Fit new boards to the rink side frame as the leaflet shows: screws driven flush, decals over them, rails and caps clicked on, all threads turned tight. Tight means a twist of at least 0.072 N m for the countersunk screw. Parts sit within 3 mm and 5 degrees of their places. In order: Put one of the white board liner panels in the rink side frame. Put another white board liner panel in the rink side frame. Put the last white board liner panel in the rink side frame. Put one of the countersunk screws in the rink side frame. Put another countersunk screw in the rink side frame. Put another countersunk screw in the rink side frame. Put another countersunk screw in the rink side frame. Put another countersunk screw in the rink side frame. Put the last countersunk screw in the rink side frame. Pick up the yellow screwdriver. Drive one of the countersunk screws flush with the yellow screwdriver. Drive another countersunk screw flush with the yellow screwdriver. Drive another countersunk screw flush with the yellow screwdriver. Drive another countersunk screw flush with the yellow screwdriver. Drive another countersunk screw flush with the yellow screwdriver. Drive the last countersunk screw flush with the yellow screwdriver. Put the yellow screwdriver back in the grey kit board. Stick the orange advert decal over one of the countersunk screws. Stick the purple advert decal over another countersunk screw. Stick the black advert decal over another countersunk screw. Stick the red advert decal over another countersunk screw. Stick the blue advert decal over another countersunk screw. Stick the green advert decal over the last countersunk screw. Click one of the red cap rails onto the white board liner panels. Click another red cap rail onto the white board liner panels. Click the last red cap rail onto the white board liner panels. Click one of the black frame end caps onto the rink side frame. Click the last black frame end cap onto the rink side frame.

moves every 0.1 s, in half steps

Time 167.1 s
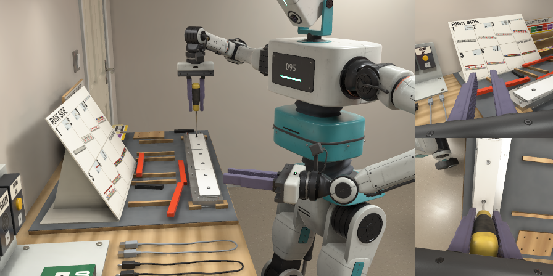C516 R486599671500600501400499504029e525553730 L507602511406500534534500594024e636567479

R497516500497598500500e506502502
R497516500498598499500
R497516500498598499500
R499516502499598502500
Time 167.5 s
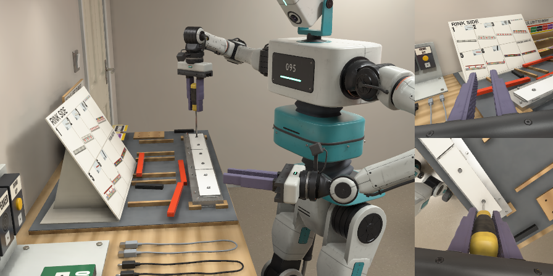C516 R485599671500600501423500564029e525553730 L507602511406500534534500594024e636567479

R499516502499598502500
R499516502497598500500
R499516502498598499500
R499516502498598499500e505502504
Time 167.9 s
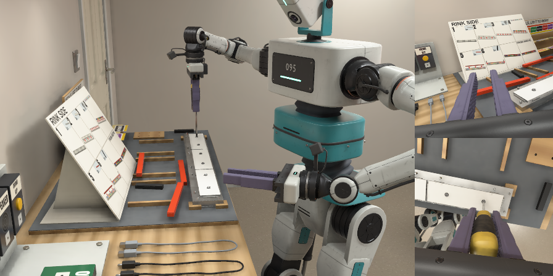C516 R485599671500600501486499599029e526553731 L507602511406500534534500594024e636567479

R500516500498598499500e505504504
R500516500500598500500e508502503
R500516500500598500500e508500506
R500516500497590500500e510502503
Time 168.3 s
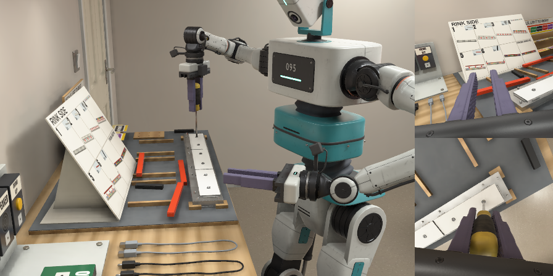C516 R485599672500600501563499577029e525553731 L507602511406500534534500594024e636567479

R500516500497556500500
R500516500498520499500
hold
R500516500498500499500
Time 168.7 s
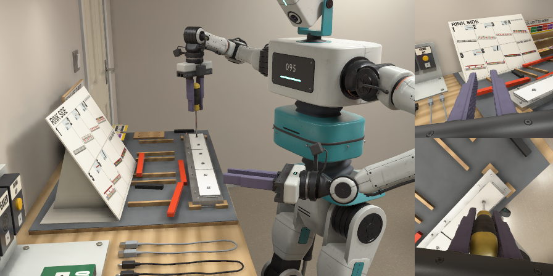C516 R485600672500600501576499565029e526553731 L507602511406500534534500594024e636567479

R500516500498498499500
R500510500498488499500
R500504500498472499500
R498504499498440499500
